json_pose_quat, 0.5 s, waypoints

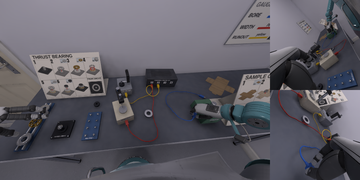R 304 -374 77, 20 -14 -97, 70 72 4, 2, tips 17 34 124, 16 59 125, 6 45 62. L 310 338 219, 12 -32 -94, -32 88 -34, 96, tips 15 12 123, 21 -106 124, 4 -106 125. Base. Camera 135 -12 540, 65 -10 -75, -16 -99 0
{"right": {"position": [0.304, -0.374, 0.077], "rotation": [0.119, 0.375, 0.919, -0.025], "gripper": 0.002, "thumb": [0.017, 0.034, 0.124], "index": [0.016, 0.059, 0.125], "middle": [0.006, 0.045, 0.062]}, "left": {"position": [0.310, 0.338, 0.219], "rotation": [0.031, -0.169, 0.970, -0.171], "gripper": 0.096, "thumb": [0.015, 0.012, 0.123], "index": [0.021, -0.106, 0.124], "middle": [0.004, -0.106, 0.125]}, "base": [0.000, 0.000, 0.000]}

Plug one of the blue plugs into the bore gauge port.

{"right": {"position": [0.235, -0.418, 0.056], "rotation": [0.119, 0.093, 0.988, 0.012], "gripper": 0.000, "thumb": [0.019, 0.062, 0.113], "index": [0.021, 0.032, 0.112]}, "left": {"position": [0.311, 0.338, 0.219]}}
